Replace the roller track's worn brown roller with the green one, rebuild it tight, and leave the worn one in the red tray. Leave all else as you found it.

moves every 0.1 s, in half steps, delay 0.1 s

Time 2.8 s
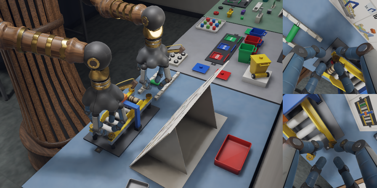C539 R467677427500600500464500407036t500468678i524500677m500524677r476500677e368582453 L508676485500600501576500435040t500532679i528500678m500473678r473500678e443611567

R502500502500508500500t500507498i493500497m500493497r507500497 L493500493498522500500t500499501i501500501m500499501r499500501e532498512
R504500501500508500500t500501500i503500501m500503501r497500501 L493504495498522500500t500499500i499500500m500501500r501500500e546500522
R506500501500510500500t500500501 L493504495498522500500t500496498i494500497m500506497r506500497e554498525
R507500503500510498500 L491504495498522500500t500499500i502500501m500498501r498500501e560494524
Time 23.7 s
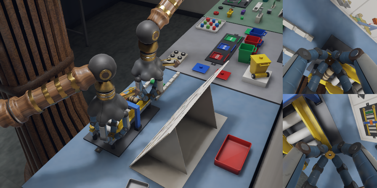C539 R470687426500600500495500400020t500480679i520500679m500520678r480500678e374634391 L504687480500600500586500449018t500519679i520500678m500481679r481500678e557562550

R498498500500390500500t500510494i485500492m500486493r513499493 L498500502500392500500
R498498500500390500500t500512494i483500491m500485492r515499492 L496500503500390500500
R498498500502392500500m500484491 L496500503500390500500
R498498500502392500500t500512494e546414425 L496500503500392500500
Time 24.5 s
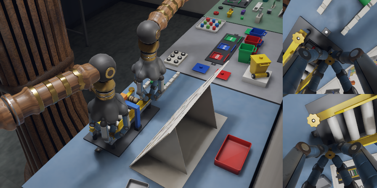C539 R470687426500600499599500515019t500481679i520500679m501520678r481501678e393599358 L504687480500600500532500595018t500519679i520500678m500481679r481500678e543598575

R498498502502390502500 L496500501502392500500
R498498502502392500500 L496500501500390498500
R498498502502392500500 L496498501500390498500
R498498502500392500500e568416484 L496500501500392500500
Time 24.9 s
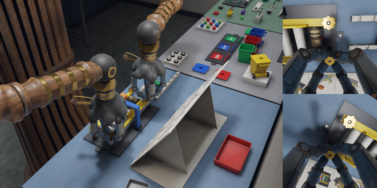C539 R470687426500600500555500584019t500481679i520500679m501520678r481500678e406581352 L504687480500600500451500587018t500519679i520500678m500481679r481500678e527616581

R498498502500392500500 L496500501500392500500
R498498500500392500500 L496500501500390498500e413574502
R498498500500392502500i483501491m499485492r515498492 L496500501500390498500
R498498500500392502500 L496500501500392498500
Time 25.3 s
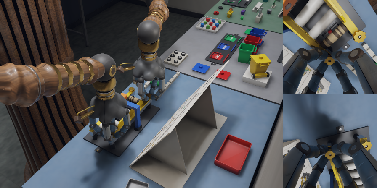C539 R470687426500600499485501599019t500481679i520500679m501520678r481500678e421563351 L504687480500600500405500532018t500519679i520500678m500481679r481500678e508632583

R498498500502392500500e565426517 L498500500500392500500
R498498502502392500500 L498500500502390500500
R498498502500392500500 L498500500502390498500
R498498500500392500500 L498500500502392498500t500486492i486499492r516500491
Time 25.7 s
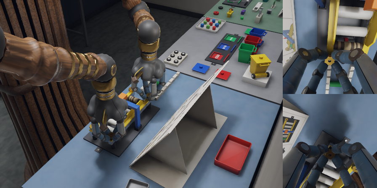C539 R470687426500600500411500545019t500481679i520500679m500520678r481500678e436547356 L504687480499600500418499442018t500519679i520500678m501481679r481500678e485645579

R498498500500394502500t500509495i487500493m499488494r511499494 L498500500500392498500t500490494i489499494m499514492r512500493
R498498500500400502500t500503498i496500498m500496498r504500498e572436550 L498500500500396498500t500497498i496500498m500505497r504500498
R498498500500406500500t500499500i501500500m500501500r499500500e557450544 L498500500502406500500t500501500i500501500m500499500r499500500
R498498502500468500500t500499500i501500500m500501500r499500500e507494505 L498498502502468500500t500501500i501500500r499500500e490504487
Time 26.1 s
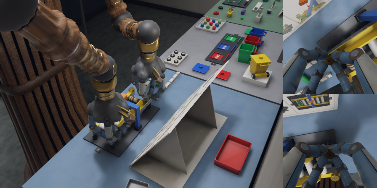C539 R470686426500600500403500478021t500480679i520500679m500521678r480500678e449534365 L504687480500600499474499403020t500519679i520500678m501480679r481499679e469651572

R498498500500552500500t500498500i502500500m500502500r498500500 L498498500500552498500t500502500i502500500m500499500r498500500
R498500500500598500500t500498500m500502500r498500500 L498500500500598498500t500502500i502500500m500498500r498500500
R496500501500608500500t500494500i506500500m500506500r494500500 L498500502500608500500t500506500i506500500m500494500r494500500
R498498502500608500500t500494500 L498498500500610500500t500507500i508500500m500492500r493500500
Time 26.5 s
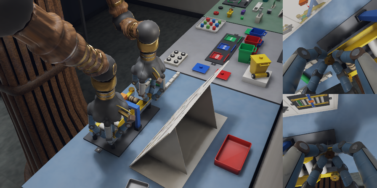C539 R470686426500600500401500517026t500477679i522500679m500523678r477500678e437545357 L504687480500600500439500420025t500522679i523500679m500477679r478500679e482646577

R500498502500608500500i505500500 L498498502500610500500i505500500
R500500502498608500500r498500501 L500498502498608502500i502500500m500497500
R498500502498608498500 L500500502498608502500t500501500
R498500502498608498500e438572489 L500500502498608502500m500501500
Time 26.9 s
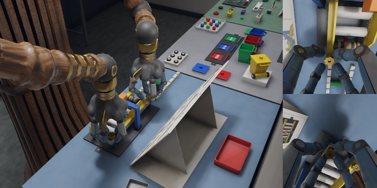C539 R470686426499600500447499585036t500472679i528500679m500528678r473500679e422562351 L504686480501600500400501493038t500528679i529500679m500471679r472500679e504635582

R498500500500608500500r499500500 L498498502500608502500
R498500500500608500500 L498498502500606502500
R498500502498608500500 L498500502498606502500
R498500502498608500500 L496500503498608502500e587416486
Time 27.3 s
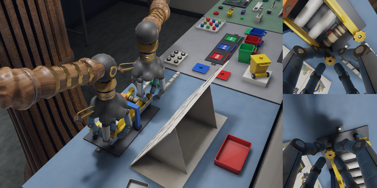C539 R470686426499600500538500593036t500472679i528500679m500527678r472500679e407579352 L504686480501600500435500576037t500528679i526498678m500472679r472500679e524619582

R498500502498606498500 L496500503500608500500i503503502
R498500502498606498500m499502501 L498498502500608502500i501501501
R498500502500608500500e448578534 L500498502500608502500
R498500502500608500500 L500498502500608502500
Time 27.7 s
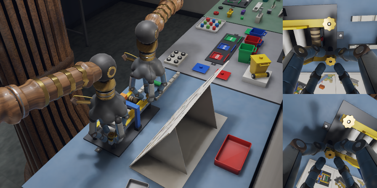C539 R469686426500600501594500534037t500472679i528500679m500528679r471500679e394597357 L504686480501600500513500599037t500528679i529501679m500472679r472500679e541600576

R498500502498608500500 L498500502500608500500i500499500
R498500502498608500500 L498500502500608500500
R498500502498606500500 L499500504500608502500
R498498502498606498500 L494500503500608502500m505496501
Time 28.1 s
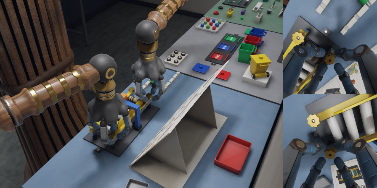C539 R469686426499600501588501453037t500472679i527498678m500528679r471500679e382615370 L504687480500600500582500557036t500528679i529500679m499473678r472500679e551582566

R498500502498608498500e466576574 L498498502500608500500e530416441
R498500500498608500500 L500498502500608500500m500499500
R498500500498608500500t500501500i499500500m500499500r501500500 L500498500500608500500t500499500i498500500m499501500r501500500
R500500502498608500500t500505500i495500500m500495500r505500500 L498498500500608500500t500495500i494500500m499505500r505500500
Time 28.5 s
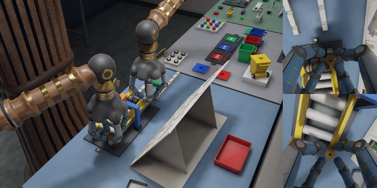C539 R469686426500600501534501406037t500472679i528500679m500528679r471500679e373632388 L504687480501600500599499487037t500528679i529500679m500472679r472500679e557565553

R498500502498606500500 L498500502502606500500m500505500
R498500502498574500500t500505500i495500500m500495500r505500500 L500500502502574502500t500495500i494500499m500505500r505500500
R498500502498530500500t500505500i495500500m500494500r505500500 L498500502500530502500t500495500i494500500m500505500r503498501
Rt500505500i495500500m500495500r505500500 Lt500495500i494500500m500505500r504500500
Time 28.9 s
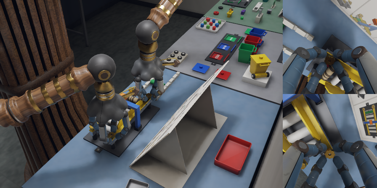C539 R470686426500600501470501405025t500478679i522500679m500523679r477500679e371641403 L504687480500600500571500429026t500522679i522500679m500477679r477500679e558554543

Rt500501500i495500500m500494500r506500500 Lt500499500i500500499m500505500r505500500
R498500500498496500500t500502499i497500499m500497499r503500499 L498500500500498500500m500503500r501500500
R498500500498466500500t500507496i491500494m500490494r509500494e509478462 L498500500500466500500t500495497i491501496m500506497r506500497
R498502502500422500500t500512494i484500491m500484491r515500491 L498500502500422500500t500489495i483500493m500512493r512500493
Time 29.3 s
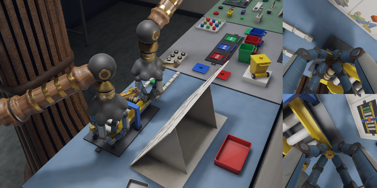C539 R470686426500600500474500403023t500478680i521500680m499521680r479500680e372639399 L504686480500600500573500432023t500522679i523500679m500479680r480500680e558556545

R498500502500396500500t500514492i481500489m501482489r518501490 L498500502500398500500t500486493i478500490m499518489r518500490
R498498500500390500500t500513493i482499490r517501491 L498500500500392500500m500517490e486574559
R498498500502390500500i482498490 L498498500500390500500i481501490r517500490
R498498500502390500500i483497491m503483491r516502491 L498498500500390498500
